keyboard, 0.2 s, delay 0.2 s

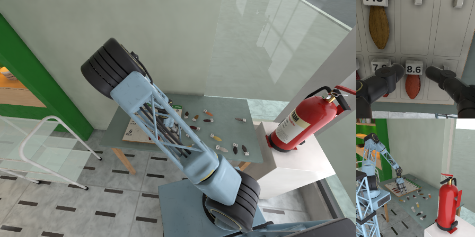R -82 866 576, 0 100 0, 99 0 -10, 31, tips 0 -29 175, 30 98 175, 0 25 178, -30 97 176. Camera 916, 0 78 62, 100 0 0

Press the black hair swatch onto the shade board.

> d42 r9 s8 z8 index 0 6 -5 ring 0 4 -2
